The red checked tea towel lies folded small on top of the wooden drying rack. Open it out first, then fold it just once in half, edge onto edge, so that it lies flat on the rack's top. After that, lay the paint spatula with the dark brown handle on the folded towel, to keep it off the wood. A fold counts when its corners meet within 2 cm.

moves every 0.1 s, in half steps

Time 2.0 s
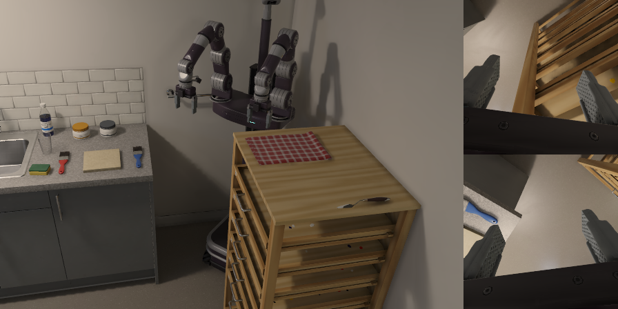C532 R456750746501600501585500447094e487659797 L548750716501600501585500447094e579655765

R502498502 L502498502
R502494502 L500494502
R502480502e500482500 L500480502e500482500
R500464502e500464500 L502464500e500464500
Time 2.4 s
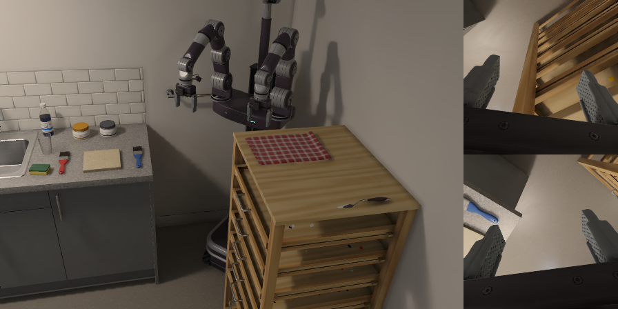C532 R456747746500600501585500447094e487657797 L548747716501600501585500447094e579654766

R500452502e500456500 L502452500e500456502
R502450502e502458502 L502450502e501458504
R502452500e502458502 L502452502e502458502
R502456500e500458500 L502456502e500458500
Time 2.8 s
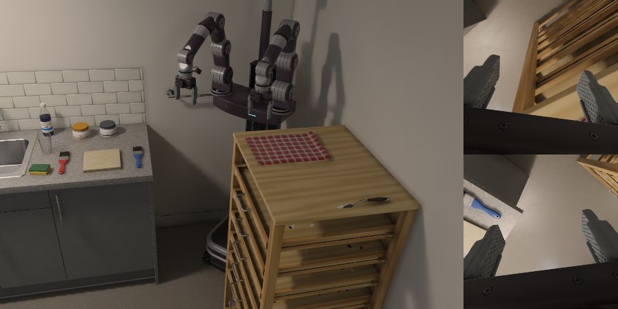C532 R456736746500600501585500447094e487648798 L548737716501600501585500447094e579645766

R502464502e498460498 L500464502e499458496
R500480502e497470496 L500480502e495468493
hold
hold
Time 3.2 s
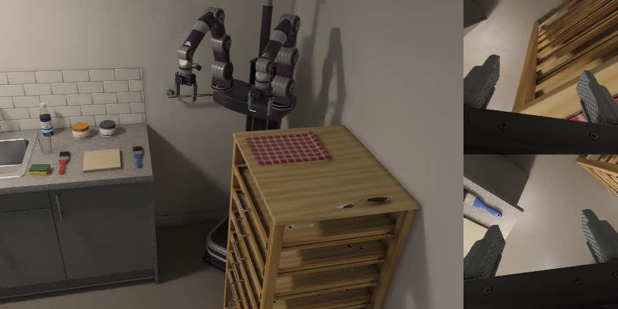C532 R455733746501600501585500447094e487642797 L548733716501600501585500447094e578638765

hold
hold
R502496500 L500496500
R504492497498498502500 L496490487496492501500
R507490493496496503500 L490482472492486503500
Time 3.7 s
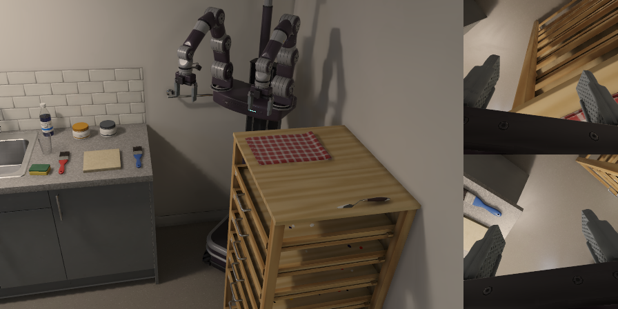C532 R456733746500600501585500447094e487642797 L548733716501600500585500447094e578638765

R508486487494492503500 L485474462489480507500
R511482481491490505500 L482470453487474506500
R513480478487490506500 L483472447487472506500
R517480476487488506493 L485478448487472506493
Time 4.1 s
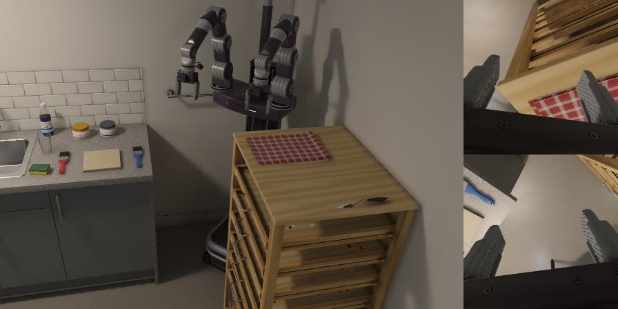C532 R458729742497600494588500453094e490641800 L544727705497600491594499465094e577638763

R520482472487486504500 L491484446487470504500
R520482470487486504492 L495488447488470502493
R520484468487486504500 L497492447488472502500
R522484469489484505493 L499496449488470500493
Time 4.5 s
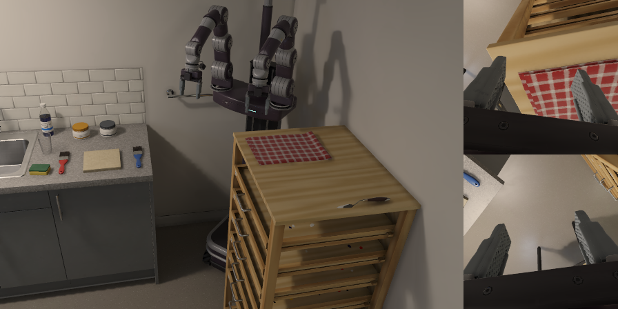C532 R462726735494599484593500463079e492640801 L542724693498598482599499486080e574639758

R524484469490484503500 L501498450488470500500
R527484467488484502493 L503500450488470500493
R527484467487484504500 L503500450490470501500
R526486469489484505496 L503498450490470501495
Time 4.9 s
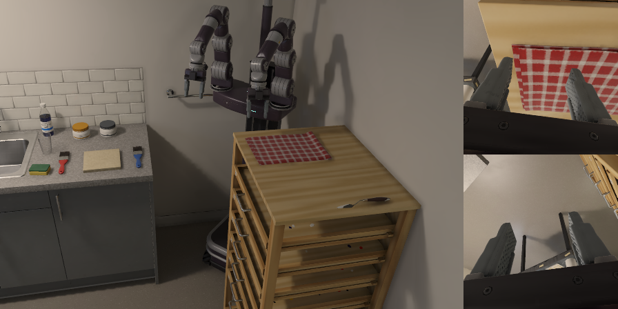C532 R467723728493597476597500474065e494640802 L542724682503597475600499509066e571640751

R522486473490486503500 L504498458490476501500
R517488480492488501500 L504498468492480501500
R509492491 L502498484494488499500
R504496499498498500500
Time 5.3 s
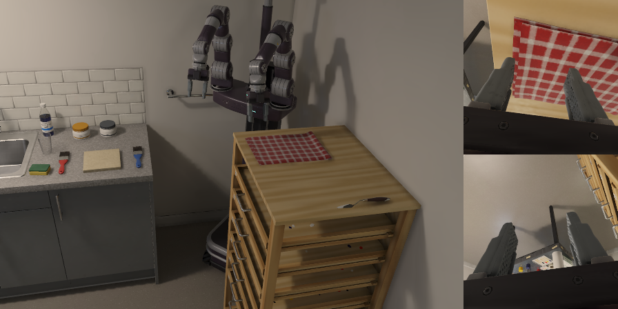C532 R471721723494595470598500482061e494640801 L543724674507595470597500524061e569641747

hold
hold
hold
L502500502
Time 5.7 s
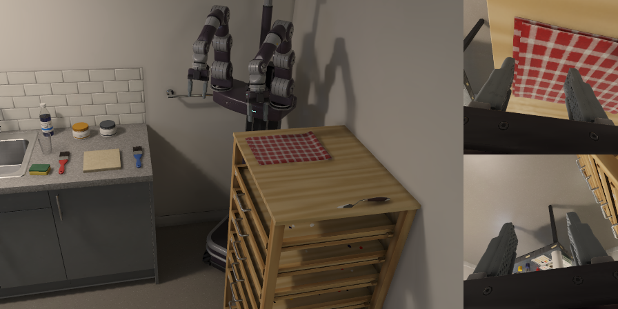C532 R471721723494595470598500483061e494640801 L543724674507595470597500524061e569641747

hold
R501498504
hold
hold
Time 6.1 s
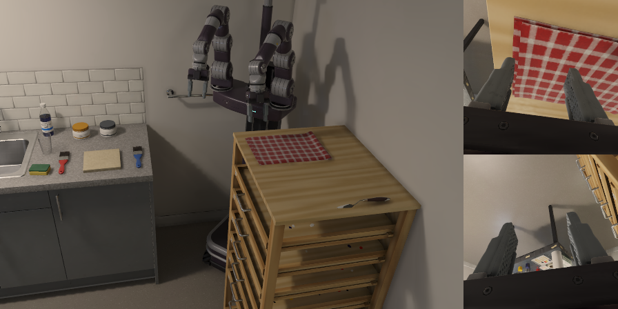C532 R471721723495595470598500483061e494640801 L543725674507595470597500524061e569641747

hold
L502518500
L503538496
L503548494
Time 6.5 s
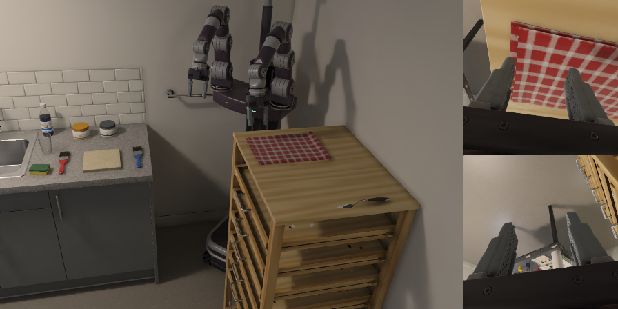C532 R471721723495595470598500483061e494640801 L543730673508595470597500524061e568642745

L503548496
L502546498
L502542498
L502536502
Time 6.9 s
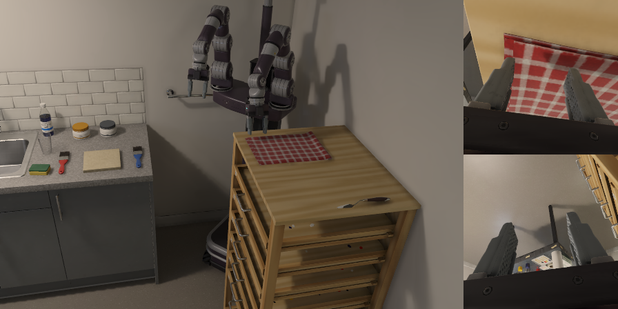C532 R471721723495595470598500483061e494640801 L544740672508595470597500524061e565644740

L502530502
L500516502502502500500
L500504502
hold
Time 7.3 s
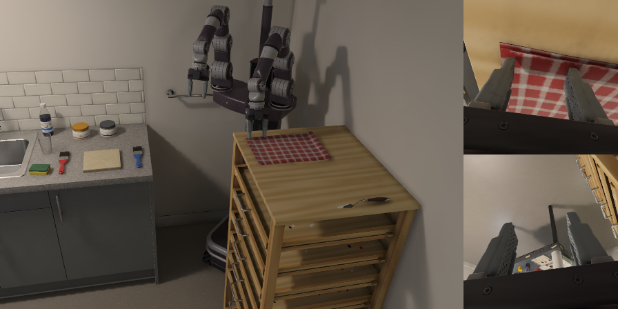C532 R471721723495595470598500483061e494640801 L544744672507595471597500523061e564646738

hold
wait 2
L501496504
L501496506
L501496504
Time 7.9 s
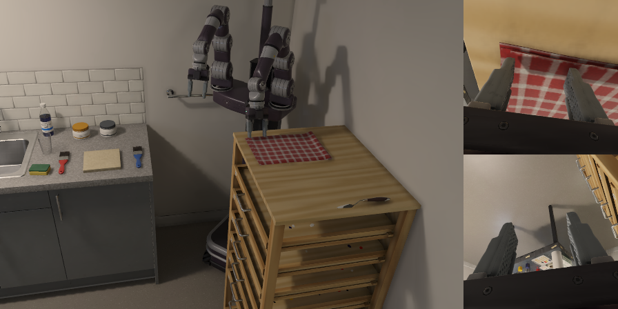C532 R471721723495595470598500483061e494640801 L544743672507595471597500523061e564646738

hold
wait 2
L501500504
L501502504
L502504502
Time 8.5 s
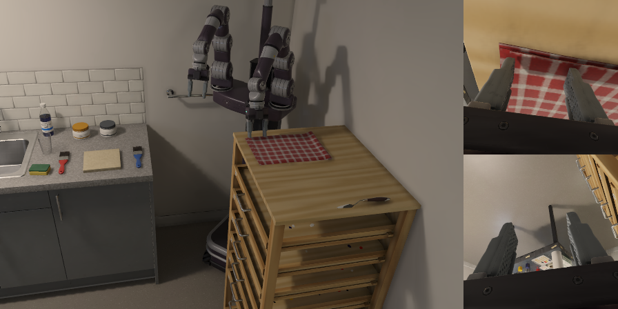C532 R471721723495595470598500483061e494640801 L544744673507595471597500523061e564646738

L502504502
L500504502
L499504504
L501504504
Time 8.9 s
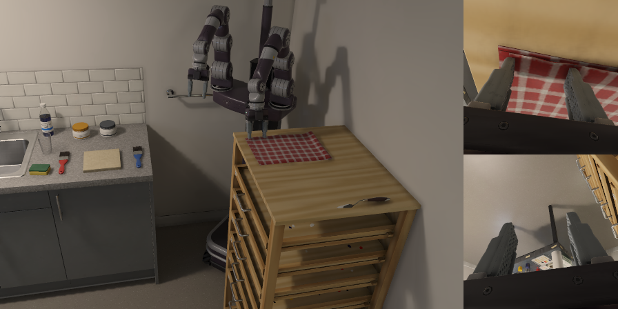C532 R471721723495595470598500483061e494640801 L544745672507595471597500523061e564646737

L501506504
L502498502
hold
L500498502
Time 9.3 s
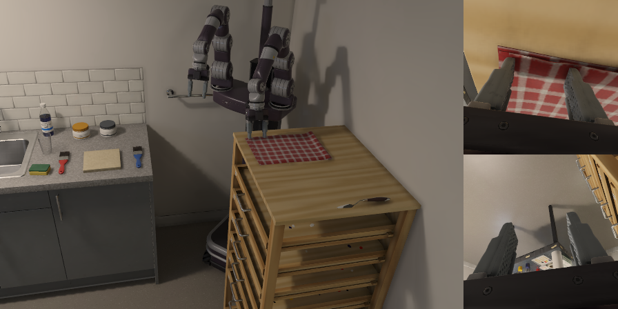C532 R471721723495595470598500483061e494640801 L544745672507595471597500523061e564646737

hold
hold
hold
L501498504498500500490
L502498502498500500490
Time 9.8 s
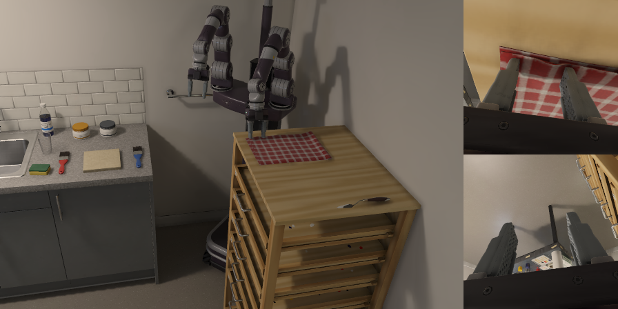C532 R471721723495595470598500483061e494640801 L544745673507595470597500523051e564646737

L502498502500500502494
hold
hold
hold
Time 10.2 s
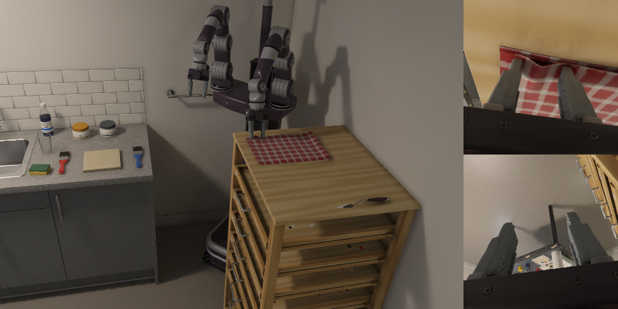C532 R471721723495595470598500483061e494640801 L544745672507595470597500523045e564646737

L499500504500500500490
L499500504500500500490
L502498502500500500495
L502498502
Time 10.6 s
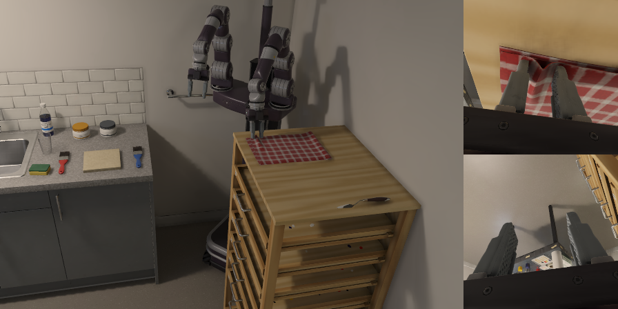C532 R471721723495595470598500483061e494640801 L544745672507595470597500523030e564646737

hold
hold
L500498502500500500490
L500498502500500500490
L502496502500500500490
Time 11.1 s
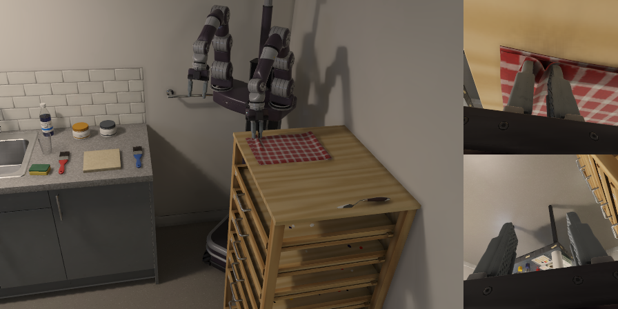C532 R471721723495595470598500483061e494640801 L544745672507595470597500523020e564646737

L501496504500500500490
L501496504498500500495
L500496502498500500495
L500498502
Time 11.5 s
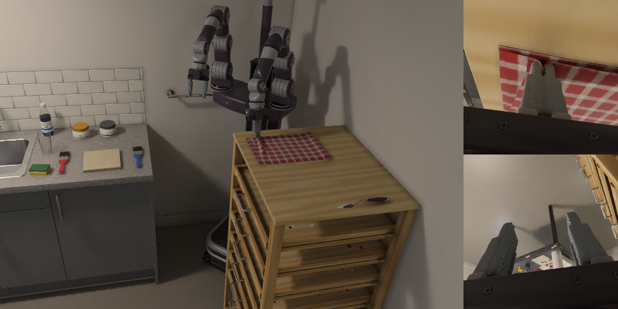C532 R471721723495595470598500483061e494640801 L544744672507595470597500523003e564646738

hold
hold
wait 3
R502498502 L501480504
R504498501 L501464504
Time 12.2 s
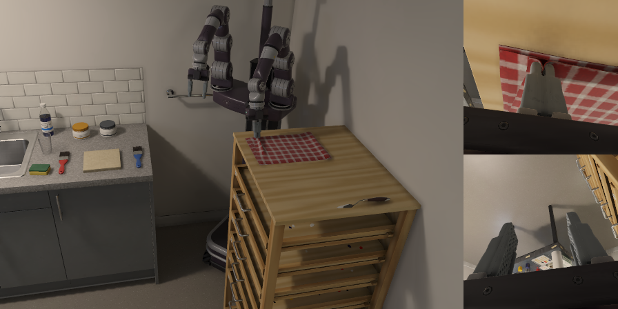C532 R471721723495595470598500483061e494640801 L544744672507595470597500523003e565645738

R508498501 L502456502
R510498499 L504456499
R517498492500496500500 L513456494
R526498485498494500500 L522458485498500500500
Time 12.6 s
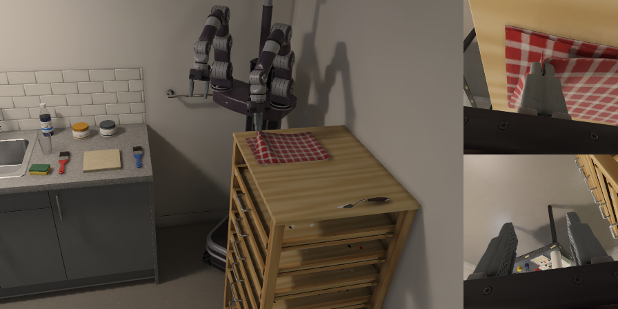C532 R473721722495595470599500484061e494640801 L545734672507595470597500523003e567643742

R537498481498492500500 L538462469496502499500
R548498476498490500500 L554464457494502497500
R554496471498488500500 L563464452492502497500
R559496469498488500500 L565466450492504497500
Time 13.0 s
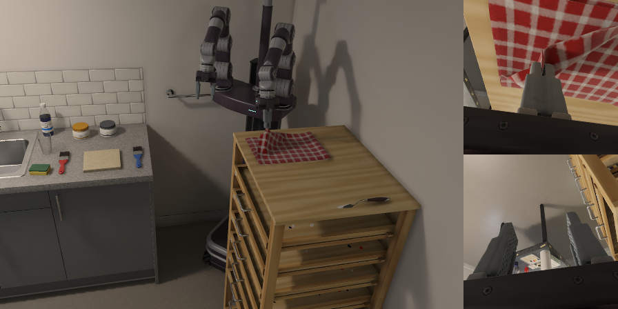C532 R481721717496595469599500489061e496641798 L553727664507594467598500522003e571643742

R561496470498488500500 L565466450492504497500
R559496469496486499500 L565466450490502497500
R559496469496486497500 L565466450490502497500
R557496469498486498500 L563468454492502497500
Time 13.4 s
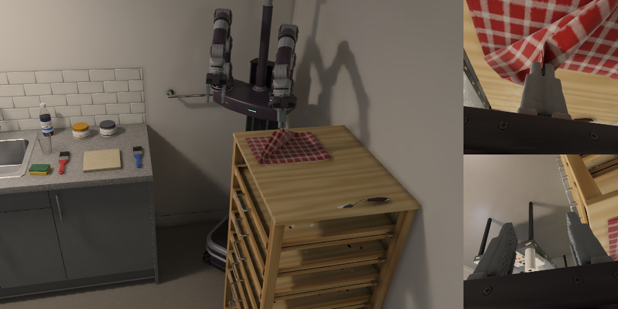C532 R494720710499594467600501499061e498642793 L567720653507592462598500519003e575643739

R550496472498488500500 L556470457492502497500
R541498479496490499500 L545476466492502499500
R523498491 L526484483
hold
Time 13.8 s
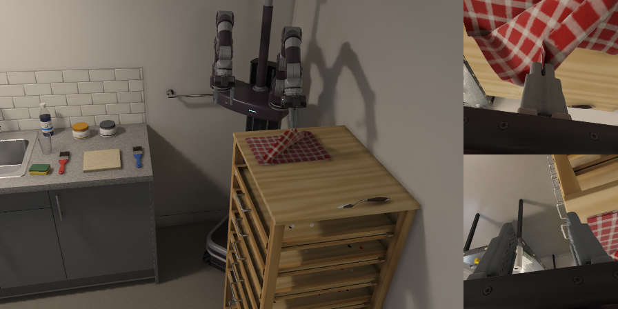C532 R504720704502594466600501507061e500643789 L578715644507590458598501518003e578644736

L497496506498500498500
R497498506
hold
hold
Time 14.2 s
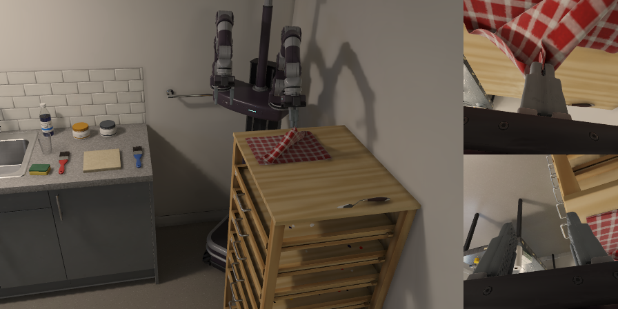C532 R504720704502594466600500507061e500643789 L578715644508590457598500518003e577644736

hold
hold
hold
hold
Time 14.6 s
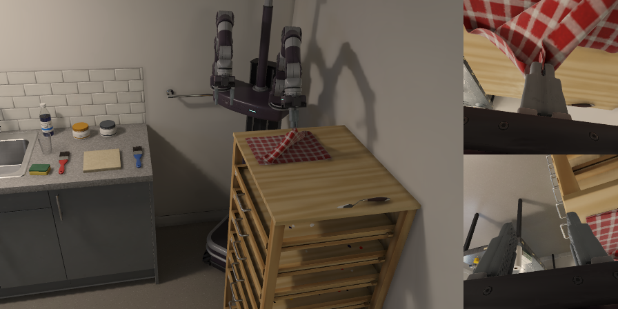C532 R504720704502594466600500507061e500643789 L579715644508590457598500518003e578644736

hold
R522504487500498500500
R546510470500494500500 L500498502
R566516458498492500500
